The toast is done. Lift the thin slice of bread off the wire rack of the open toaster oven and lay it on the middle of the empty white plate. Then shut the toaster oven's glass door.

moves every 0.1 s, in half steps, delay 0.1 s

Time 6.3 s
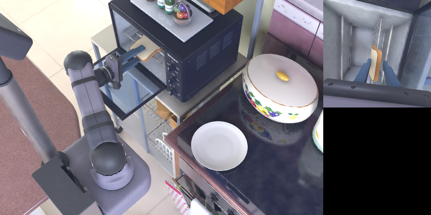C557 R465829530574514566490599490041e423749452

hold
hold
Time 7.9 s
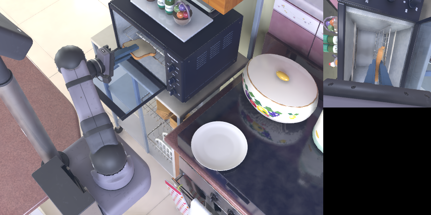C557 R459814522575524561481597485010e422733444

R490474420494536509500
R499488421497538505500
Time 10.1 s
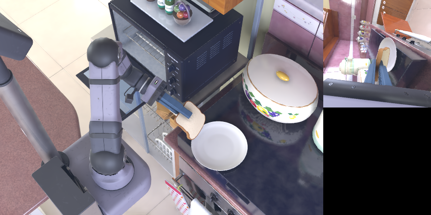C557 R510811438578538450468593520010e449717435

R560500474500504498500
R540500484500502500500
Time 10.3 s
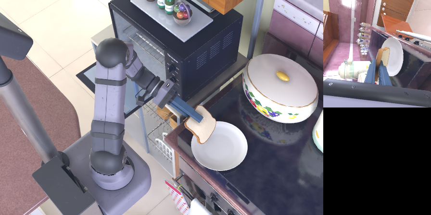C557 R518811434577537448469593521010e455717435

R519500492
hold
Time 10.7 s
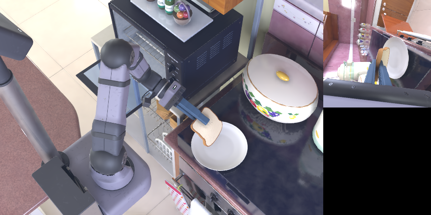C557 R522811432576538447469593521010e459717434

hold
hold
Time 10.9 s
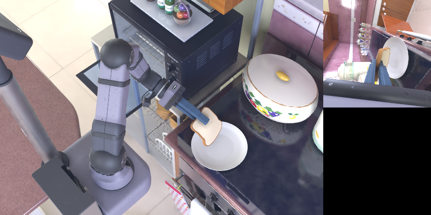C557 R522811432576538448469593521010e458717434

hold
hold
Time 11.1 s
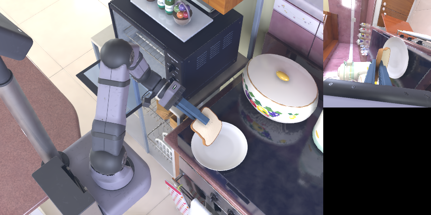C557 R522811432576538448469593521010e458717434

hold
R511504492
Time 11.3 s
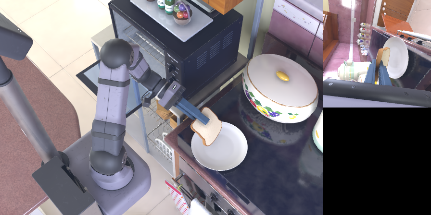C557 R522811432576538448469593521010e458717434

R523508483
R536512475
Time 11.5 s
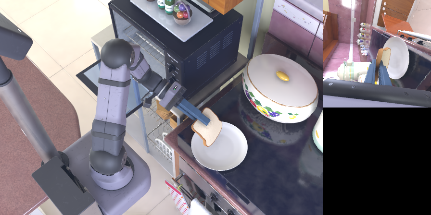C557 R523812431577537448469593521010e459717434

R542516467500500498500
R548520462
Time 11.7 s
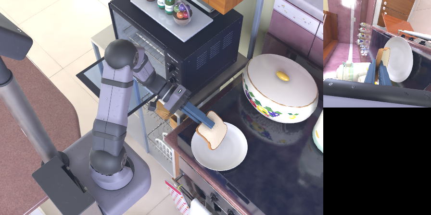C557 R528813428576537448469593521010e461717433

R544524465
R530534478503500504500
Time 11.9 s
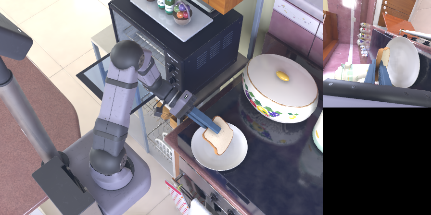C557 R533815424577537447470593521010e465718433

R511548492505498507500
R491552508505498507500
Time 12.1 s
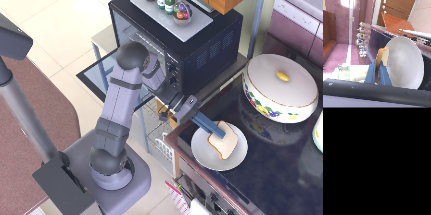C557 R536820422576539448468592522010e469720433

R476552515506500509500
R475544519506500511500
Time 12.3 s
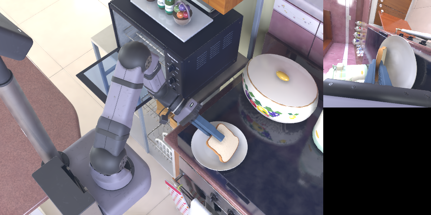C557 R534825423575542449465591524010e470722436

R479536516508500511500
R485528509508500509500
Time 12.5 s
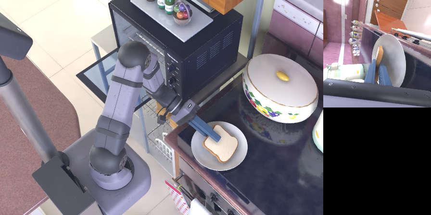C557 R531830425573546450462589526010e469724438

R491518506506500509509
R500506500509500515500
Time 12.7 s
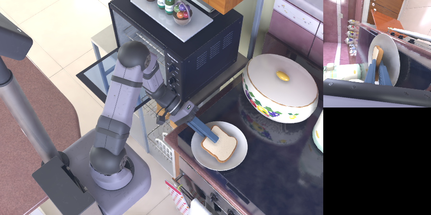C557 R530833426572549451459587528010e469725438

R506498497514500518515
R507492493516500521500
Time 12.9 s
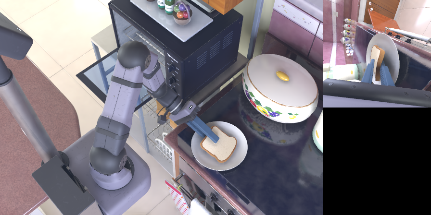C557 R530833426569555453454583531030e469723436

R507492493515500524500
R506496497509500517500
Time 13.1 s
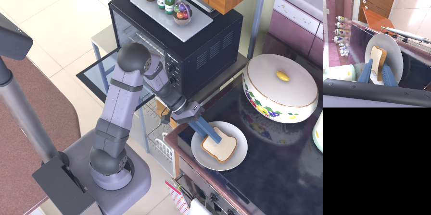C557 R531832425564564457447577536030e470718430

R502498500
hold
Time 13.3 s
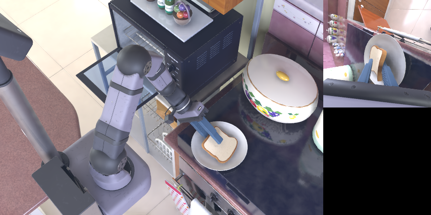C557 R531832425560568458444573538030e471715426

hold
R489498506502500500500
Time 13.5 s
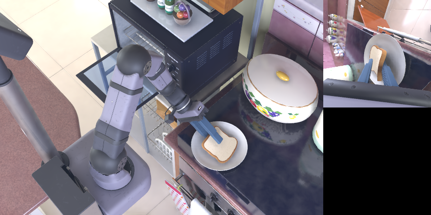C557 R531832425560568458444573538030e470714425

R477494517502500502500
R466492525503500504500
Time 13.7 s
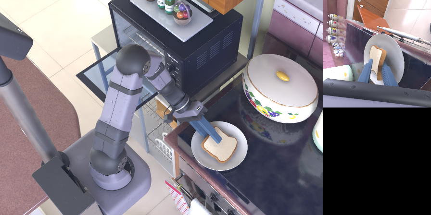C557 R530832426560568459444573539030e470714426

R459490528503500506500
R453484532
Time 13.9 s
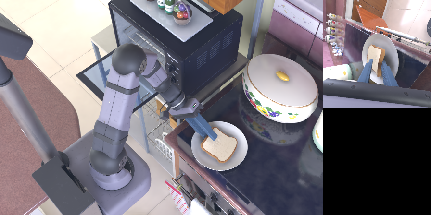C557 R525831429559570460442572539030e468713426

R450476534501498504500
R443466542500496502500
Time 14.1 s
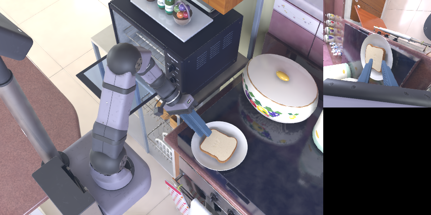C557 R520828432559571460441571540030e464712425

R437460545500496500497
R431468554500492498500
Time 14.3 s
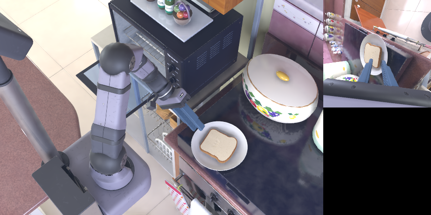C557 R514824437559571461441571539029e460710424

R424484562497486496496
R423504566497480496500
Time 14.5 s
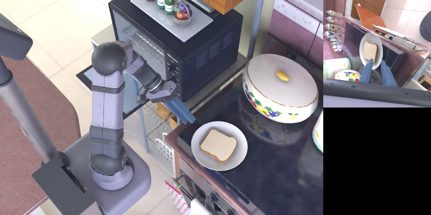C557 R506821443561570464440571536023e455709424

R423520566497476496497
R418526559497472494500
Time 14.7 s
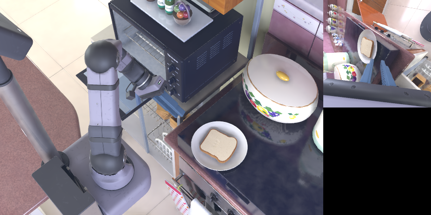C557 R498822450565569468438573530020e450710427

R412526550497468494497
R410524538499466496500
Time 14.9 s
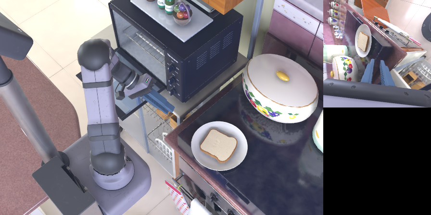C557 R489825456570566474437575522017e444713431

R408520530500464498497
R409516522499464496500
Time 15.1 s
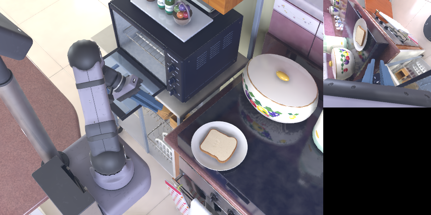C557 R479827459574565484436576514014e437715432

R408516518499464496500
R407514514499464496500
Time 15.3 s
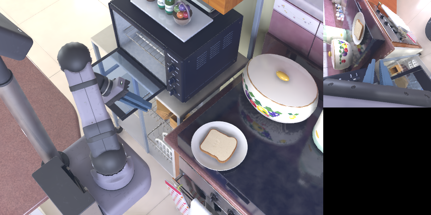C557 R469829462577563494437577505014e430716431

R409512512500464498496
R408512510500464498500
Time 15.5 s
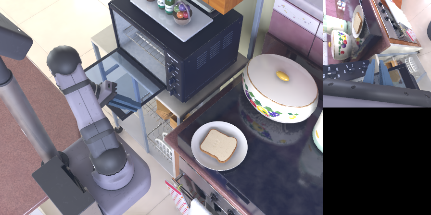C557 R459830463578562505438578496010e423717430

R408512510501464496500
R409512512501464496500
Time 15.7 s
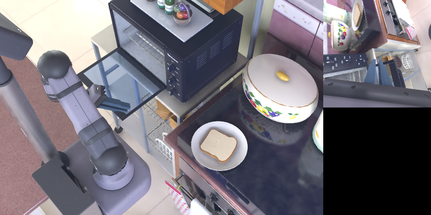C557 R449832464578561515440579488010e416718427

R407512512502464498497
R409518514502464498500
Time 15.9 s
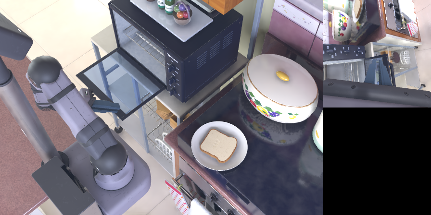C557 R439833465576559526444580480005e409720424

R414528517502464498500
R423548525500464498500
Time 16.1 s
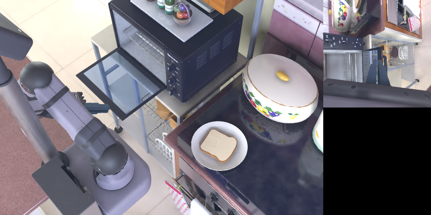C557 R429835466573558537448581473005e404723421

R439566534500466498500
R467580541502474500500
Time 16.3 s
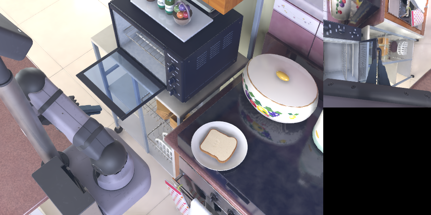C557 R421841469568557546453582467005e398727420

R495588546500482502500
R521580547500490502500
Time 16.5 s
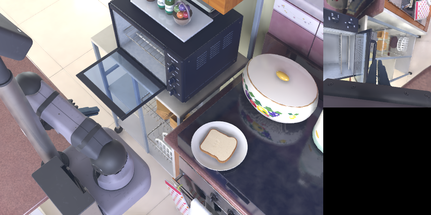C557 R419850474564557552457582463005e394734422

R535562544500494502500
R533542534
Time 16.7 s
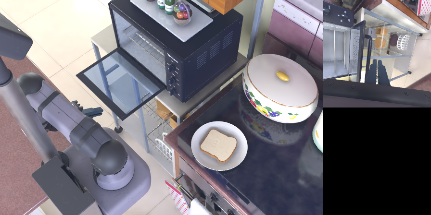C557 R421858479562557554457582462005e392742427

R525524522
R513512512
